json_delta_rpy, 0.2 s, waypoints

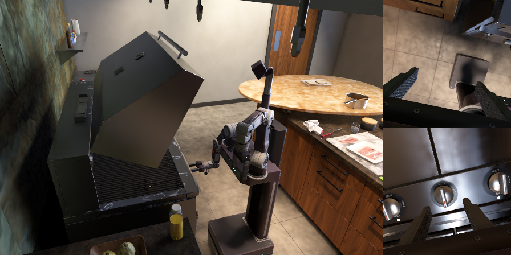R 341 -429 671, 100 0 1, 0 100 0, 61. L 262 331 1188, 0 0 -100, 0 -100 0, 110. Camera 855 1370 2082, -26 -84 -47, -96 29 1

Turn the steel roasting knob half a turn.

{"right": {"position": {"x": 32.9, "y": -5.1, "z": -2.4}, "rotation": {"roll": -0.6, "pitch": 0.1, "yaw": 0.0}, "grip": 0.30}, "left": {"position": {"x": 0.1, "y": -0.1, "z": 0.0}}}
